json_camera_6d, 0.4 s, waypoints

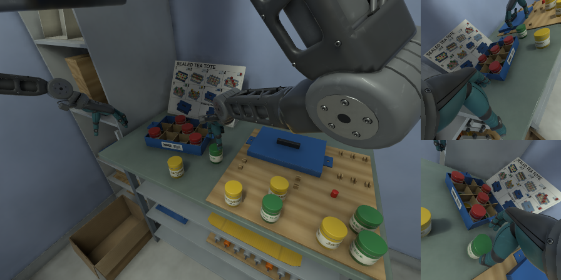R 21 2 730, 5 81 58, -26 -55 79, 71, tips 15 4 124, 24 90 126, 6 90 125, -10 40 66. L -418 -46 807, 4 81 59, -86 33 -38, 96, tips 15 12 123, 21 -106 124, 4 -106 125, -13 -107 122. Base. Camera 532, -5 -81 -59
{"right": {"position": [0.021, 0.002, 0.730], "rotation": [-0.963, 0.191, -0.188, -0.264, -0.553, 0.790], "gripper": 0.071, "thumb": [0.015, 0.004, 0.124], "index": [0.024, 0.090, 0.126], "middle": [0.006, 0.090, 0.125], "ring": [-0.010, 0.040, 0.066]}, "left": {"position": [-0.418, -0.046, 0.807], "rotation": [0.504, 0.491, -0.711, -0.863, 0.328, -0.385], "gripper": 0.096, "thumb": [0.015, 0.012, 0.123], "index": [0.021, -0.106, 0.124], "middle": [0.004, -0.106, 0.125], "ring": [-0.013, -0.107, 0.122]}, "base": [0.000, 0.000, 0.000]}

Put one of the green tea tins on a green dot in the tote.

{"right": {"position": [0.022, 0.016, 0.741], "rotation": [-0.963, 0.192, -0.188, -0.264, -0.553, 0.790], "gripper": 0.071, "thumb": [0.015, 0.005, 0.124], "index": [0.024, 0.090, 0.125], "middle": [0.006, 0.089, 0.125], "ring": [-0.010, 0.040, 0.066]}, "left": {"position": [-0.418, -0.046, 0.807], "rotation": [0.504, 0.491, -0.711, -0.863, 0.328, -0.385], "gripper": 0.096, "thumb": [0.015, 0.012, 0.123], "index": [0.021, -0.106, 0.124], "middle": [0.004, -0.106, 0.125], "ring": [-0.013, -0.107, 0.122]}, "base": [0.000, 0.000, 0.000]}
